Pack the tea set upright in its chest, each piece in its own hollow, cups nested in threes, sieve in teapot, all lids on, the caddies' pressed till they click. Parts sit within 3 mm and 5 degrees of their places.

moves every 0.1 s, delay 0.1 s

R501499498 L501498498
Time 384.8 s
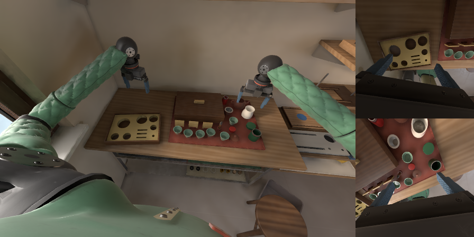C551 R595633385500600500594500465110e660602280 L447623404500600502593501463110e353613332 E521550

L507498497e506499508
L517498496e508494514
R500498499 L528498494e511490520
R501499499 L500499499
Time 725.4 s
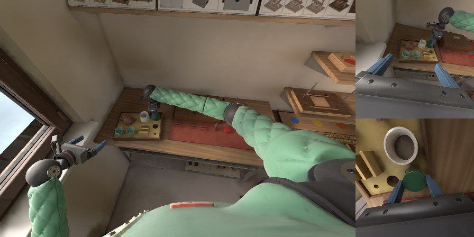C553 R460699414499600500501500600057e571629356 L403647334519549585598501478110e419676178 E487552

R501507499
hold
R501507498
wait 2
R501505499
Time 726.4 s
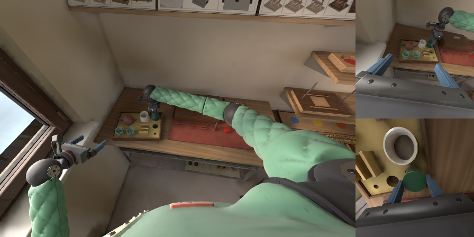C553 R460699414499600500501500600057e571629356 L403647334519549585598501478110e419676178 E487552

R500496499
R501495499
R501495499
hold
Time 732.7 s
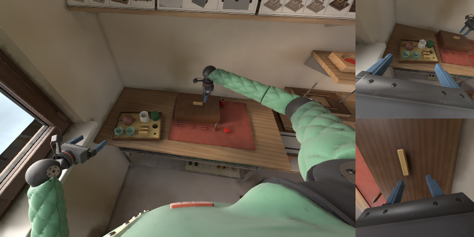C553 R555685441499600500504500600058e633608342 L403646334519549585598501478110e418676178 E487552

R553498514
R553498515500501499500e511490497
R552499515
R546505513
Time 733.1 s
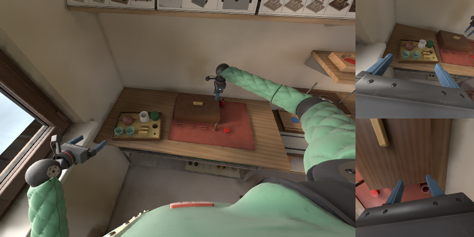C553 R574685446499600500505500600058e638605340 L402646334519549585598501478110e417676178 E487552

R539513510501500500500
R525519506
R512521502
R502516500
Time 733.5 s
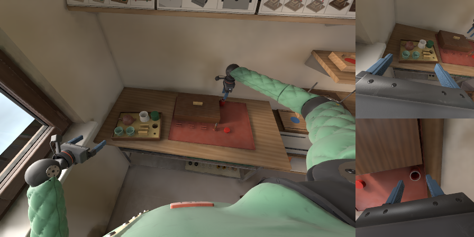C553 R591691451499600500505500600058e640605338 L402646334519549585598501478110e417676178 E487552

R500509499
R500503499
hold
hold
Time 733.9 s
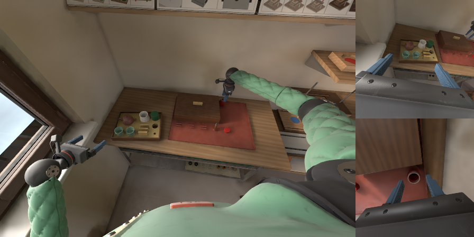C553 R591695451499600500505500600058e639607338 L402646334519549585598501478110e417676178 E487552

hold
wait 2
R498497499
R497497499
hold
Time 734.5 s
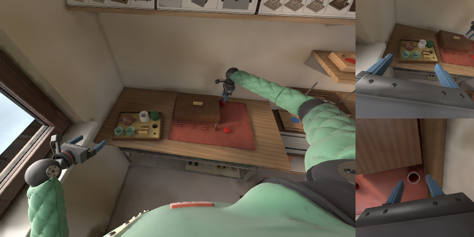C553 R591695451499600500505500600058e639607338 L402646334519549585598501478110e417676178 E487552

hold
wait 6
R499500498
R499503498
R499508497499500499500
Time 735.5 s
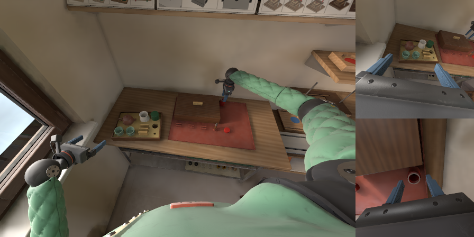C553 R591696451499600500505500600058e638607338 L402646334519549585598501478110e417676178 E487552

R499512497
R498515497
R499516498
R499511498
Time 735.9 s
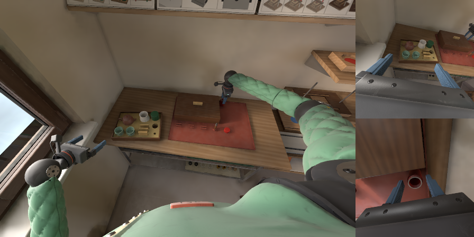C553 R591701451500600499505501600058e637609339 L402646334519549585598501478110e417676178 E487552

R500506498
hold
hold
R499498499
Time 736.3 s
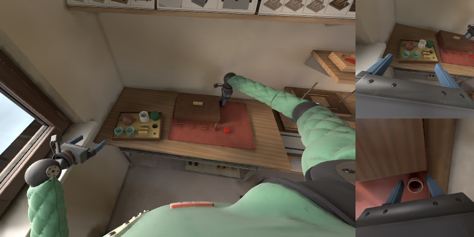C553 R591705451500600499505501600058e635611339 L402646334519549585598501478110e417676178 E487552

hold
R499498499500500500494
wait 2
R500498499500500500494
hold
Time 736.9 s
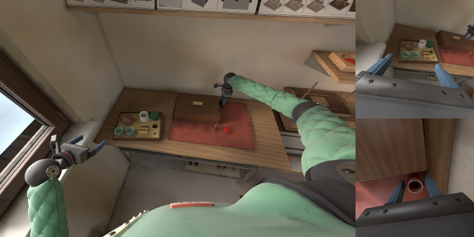C553 R591705451500600499505501600052e635611339 L402646334519549585598501478110e417676178 E487552

R499498498500500500494
hold
R499498499501500500494
hold
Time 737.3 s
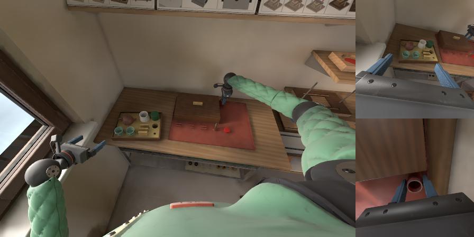C553 R591705450500600499505501600040e635611339 L402646334519549585598501478110e417676178 E487552

R500498499500500500494
hold
hold
hold
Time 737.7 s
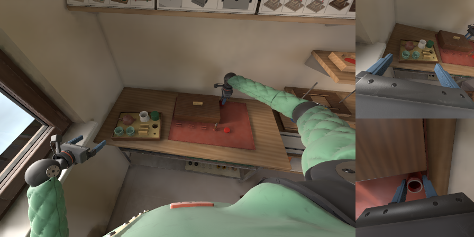C553 R591705451500600499505501600039e635611339 L402646334519549585598501478110e417676178 E487552

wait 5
R499495499
R499492499
R499484498e499493504
R499478498
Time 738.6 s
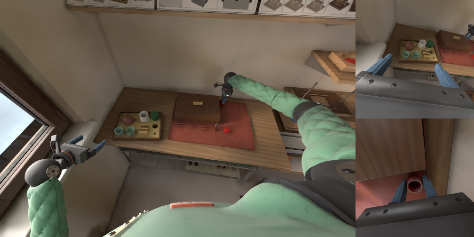C553 R591703451500600499505501600039e636610339 L402646334519549585598501478110e417676178 E487552

R500469498
R500465497
R500458498
R497457498
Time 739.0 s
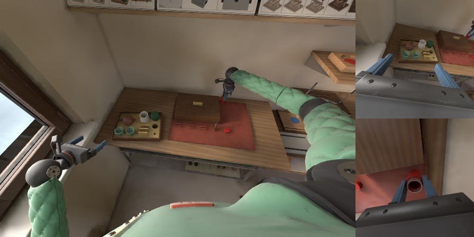C553 R591690450500600500506500600039e641604338 L402647334519549585598501478110e417675177 E487552

R487459495
R478466490
R469476486
R464487483e494501506
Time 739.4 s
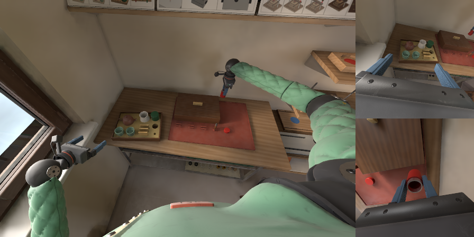C553 R585677448500600500506500600039e643601338 L402647334519549585598501478110e417675178 E487552

R460495482
R462497484
R460498483500499500500
R460499482
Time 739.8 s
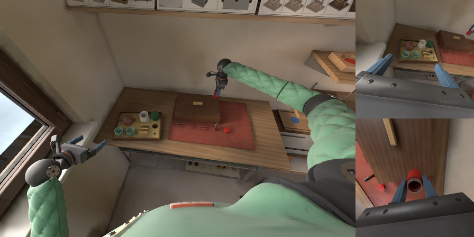C553 R569675442500600500505500600039e642601339 L402646334519549585598501478110e417676178 E487552

R460500482
R460500482
R459498481500499500500
R459497481e483507509
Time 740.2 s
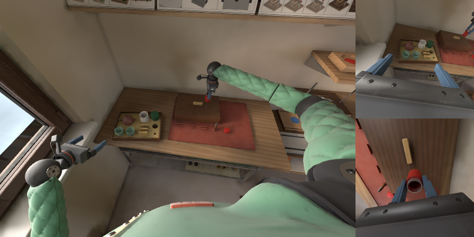C553 R551675434500600500504500600039e636606341 L402646334519549585598501478110e417676178 E487552

R461497482
R460498481
R461499481
R462498482500499501500
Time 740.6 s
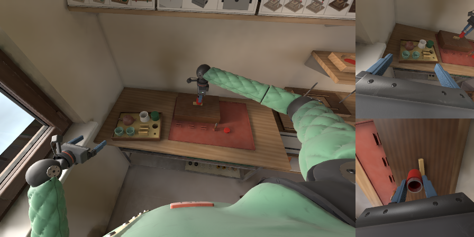C553 R535675427500600500504500600039e630609344 L402646334519549585598501478110e418676178 E487552

R461498482
R461498482
R459499482
R459499483
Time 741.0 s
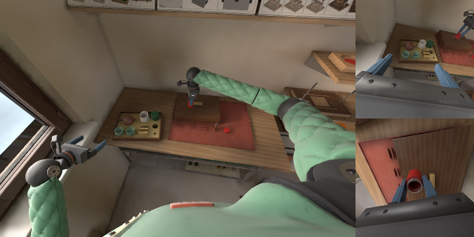C553 R522675421499600500503500600039e624613346 L403646334519549585598501478110e418676178 E487552

R459498483500499500500
R459498483e472507511
R461498483
R461498483
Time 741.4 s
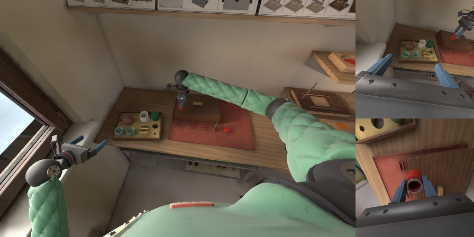C553 R503675414499600500502500600039e612617351 L403646334519549585598501478110e418676178 E487552

R460498481500499500500
R460498481
R460499481
R460499481
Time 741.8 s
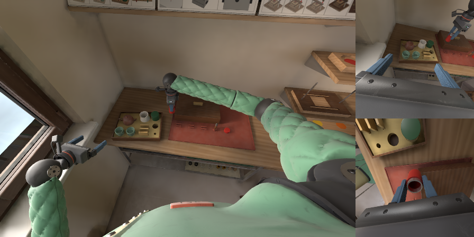C553 R487675407499600500501500600039e601621354 L403646334519549585598501478110e418676178 E487552

R461499482
R461499482501499500500
R462500483
R464502482
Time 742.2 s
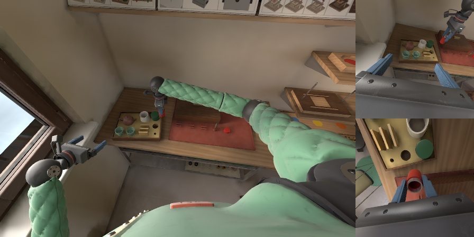C553 R471676400500600500500500600039e589624355 L403647334519549585598501478110e419676178 E487552

R469513484
R477525488e476510498
R488533493
R496533498
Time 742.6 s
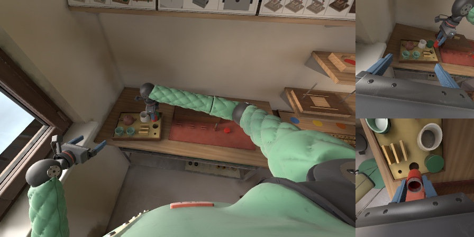C553 R461685395500600500500500600039e580629355 L403647334519549585598501478110e419676178 E487552

R501528500
R501521500
R501514499
R501508499500500500500
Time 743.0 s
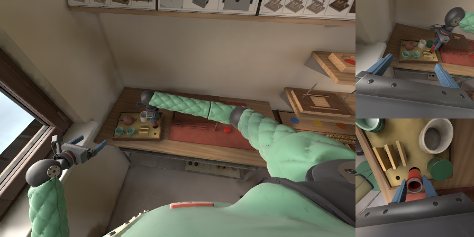C553 R461695395500600500501500600039e578632352 L403647334519549585598501478110e419676178 E487552

hold
R501500499
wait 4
R502498500
R503499500
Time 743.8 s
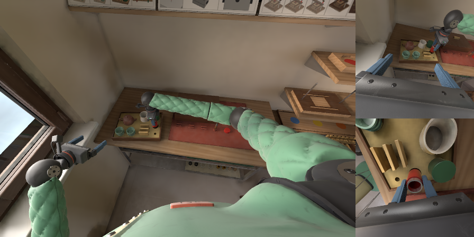C553 R461696395500600500501500600039e578632352 L403647334519549585598501478110e419676178 E487552

R503499500
hold
hold
hold
hold
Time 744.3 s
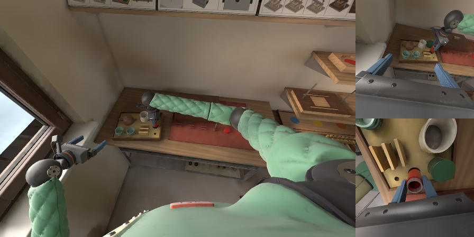C553 R461696395500600500501500600039e579632352 L403647334519549585598501478110e419676178 E487552

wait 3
R502501498
R502503498
R501504499
R501503500
R501502499
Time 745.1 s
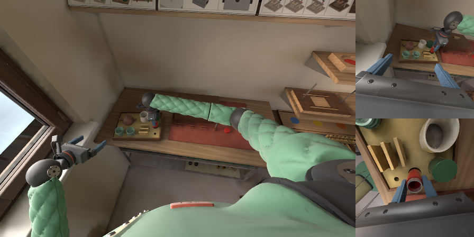C553 R461698395500600500501500600039e579633352 L403647334519549585598501478110e419676178 E487552

hold
hold
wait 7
R500499499
hold
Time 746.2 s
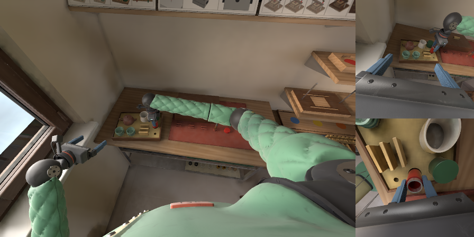C553 R461699395500600500501500600039e579633351 L403647334519549585598501478110e419676178 E487552

R501500499
hold
R501501499
R501501499
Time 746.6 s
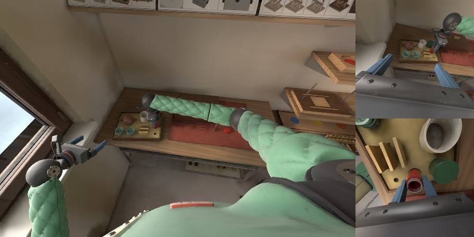C553 R461699395500600500501500600039e579633351 L403647334519549585598501478110e419676178 E487552

R501501499
R501501499
R501503499
R501503499
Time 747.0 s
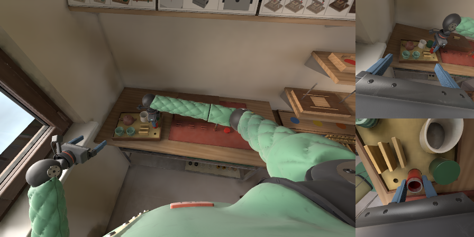C553 R461700395500600500501500600039e578634351 L403647334519549585598501478110e419676178 E487552

R501504499
R501504500
R501504499
R501503499
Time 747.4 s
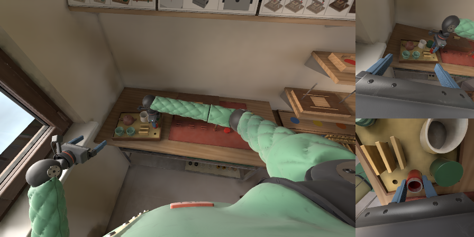C553 R461703395500600500501500600039e578635350 L403647334519549585598501478110e419676178 E487552

R501503499
R501503500
R501502500
R501501499
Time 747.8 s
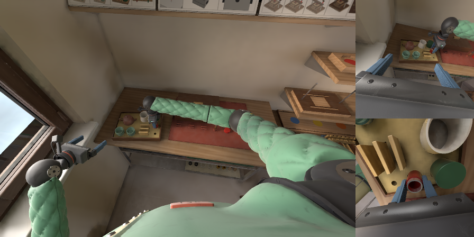C553 R461704395500600500501500600039e578635350 L403647334519549585598501478110e419676178 E487552

R500500499
R500500499
R501500499
hold
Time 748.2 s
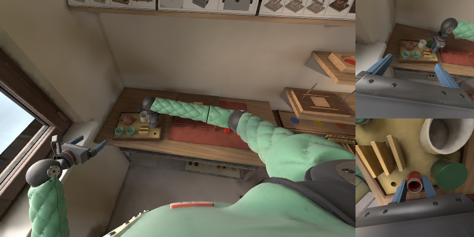C553 R461705395500600500501500600039e578635350 L403647334519549585598501478110e419676178 E487552

R501498499
hold
hold
hold
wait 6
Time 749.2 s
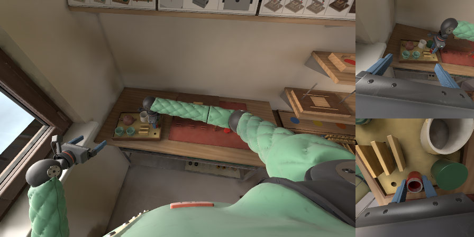C553 R461705395500600500501500600039e578635350 L403647334519549585598501478110e419676178 E487552

hold
R501499499500500500514
R501499499500500500508
hold
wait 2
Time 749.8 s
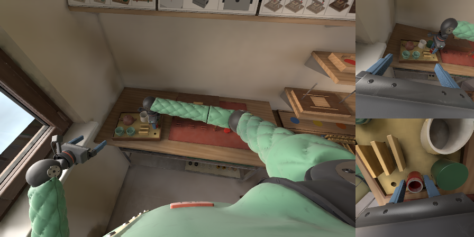C553 R461705395500600500501500600047e578635350 L403647334519549585598501478110e419676178 E487552

hold
R501495499
R501490499
R502482499
R503476499
R507468498
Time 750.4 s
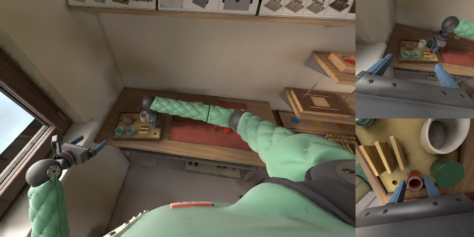C553 R461702395500600500500500600047e578635350 L403647334519549585598501478110e419676178 E487552

R512464498
R526467499
R538475498
R549486496
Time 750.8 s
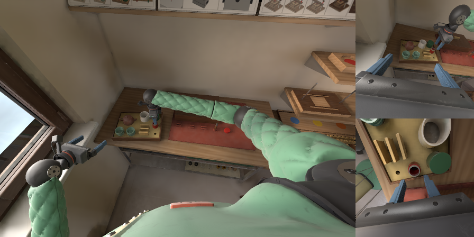C553 R469688395500600500501500600047e589630352 L403647334519549585598501478110e419676178 E487552

R551494495500500500509
R552498496
R552500496
R552500496499500500500e544488487
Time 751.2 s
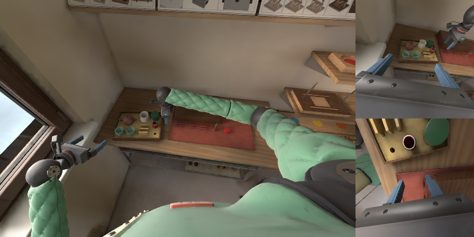C553 R488686393500600501501499600056e607627346 L403647334519549585598501478110e418676178 E487552

R553499497
R553498497
R552499496
R553499497
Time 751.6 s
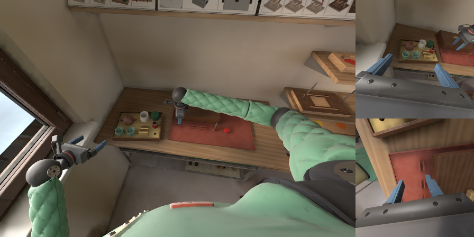C553 R510686392500600500501500600056e626621339 L403647334519549585598501478110e418676178 E487552

R551499497
R550500497
R550500498
R549499498
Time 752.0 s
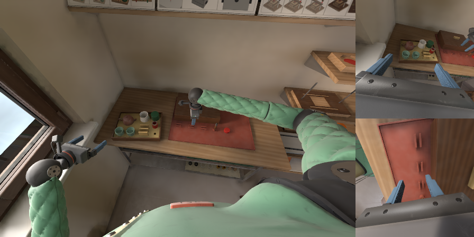C553 R528686391500600500501500600056e639616333 L403646334519549585598501478110e418676178 E487552

R550499497
R550498498
R549498498e529476482
R550498497
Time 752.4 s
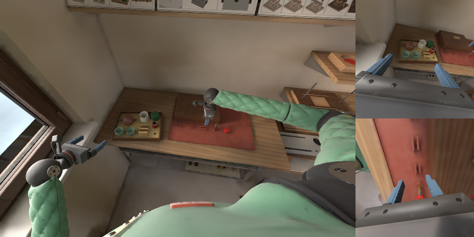C553 R549686391500600500501500600056e652607324 L402646334519549585598501478110e418676178 E487552

R551497496
R552498496
R551499497
R548506496
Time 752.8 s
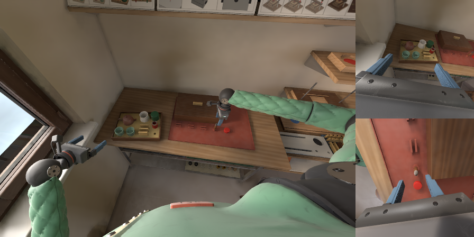C553 R572686389500600500501500600056e667594312 L402646335519549585598501478110e417676178 E487552

R543514496
R529527496
R515534497
R504534498
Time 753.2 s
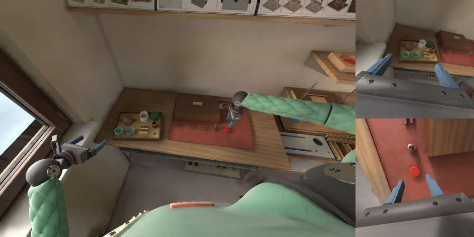C553 R587692389500600500501500600056e671590308 L402646335519549585598501478110e417676179 E487552

R500526499
R498517498
R499510498
R499503499
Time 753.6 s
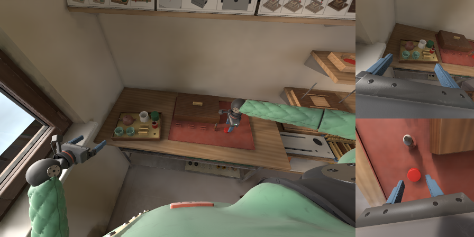C553 R588704388500600499501501600056e669596308 L402647335519549585598501478110e417676178 E487552

hold
hold
hold
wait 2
R498498499
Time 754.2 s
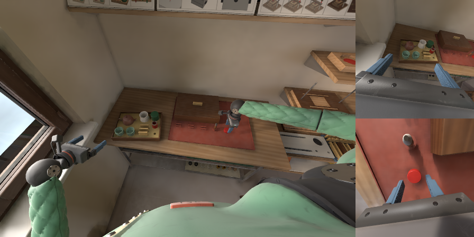C553 R588706388500600500501500600056e668596308 L402647335519549585598501478110e417676179 E487552

hold
R498498499
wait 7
R499500498
R499502498
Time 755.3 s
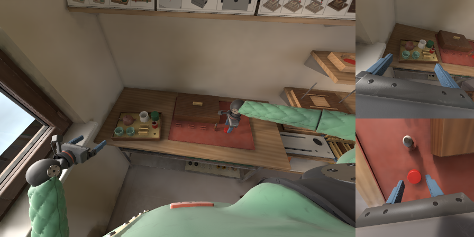C553 R588706388500600500501500600056e668597308 L402647335519549585598501478110e417676179 E487552

R499507498
R499510498
R499513497
R500512498
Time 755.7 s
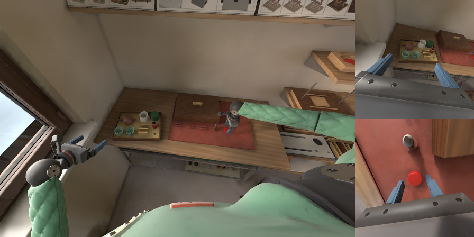C553 R587709388500600500501500600056e667599308 L402647335519549585598501478110e417676179 E487552

R500508499500500501500
R500504499
R500502499500500500500
Re497500504
